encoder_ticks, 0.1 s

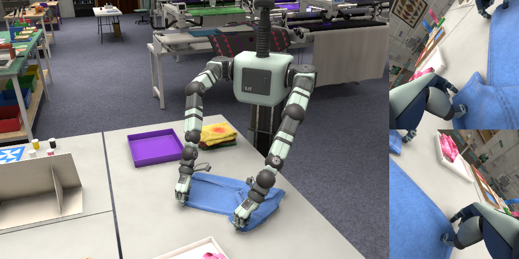R joints 88 0 27 51 16 2 -23, 661 -100 15, 0 0 -100, 99 13 0, 18, tips 12 18 105, 13 60 105, 5 37 62, -8 34 55. L joints 81 7 23 32 -3 -19 -42, 685 161 14, 0 0 -100, -89 45 0, 18, tips 12 -18 104, 13 -61 105, 5 -37 63, -8 -34 56. Torso joints 799. Base. Camera 1613 496 893, -78 -44 -44, -48 88 -3
3051,2053,2355,2633,2231,2070,1789,18,12,18,105,13,60,105,5,37,62,-8,34,55,2964,2130,2307,2417,2008,1833,1576,18,12,-18,104,13,-61,105,5,-37,63,-8,-34,56,799,0,0,2048

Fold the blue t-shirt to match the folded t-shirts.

3052,2055,2355,2642,2230,2077,1790,13,12,22,105,13,57,105,5,37,62,-8,35,54,2973,2135,2305,2439,2007,1845,1575,14,12,-21,104,13,-58,105,5,-37,63,-8,-34,56,799,0,0,2048
